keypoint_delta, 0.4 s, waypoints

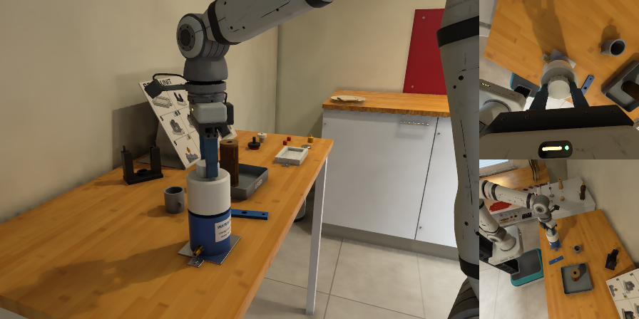R -57 223 597, 1 100 0, -27 0 96, 42. Camera 395, 0 33 94, 100 0 0

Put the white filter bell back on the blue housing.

R499501498460501510536501486
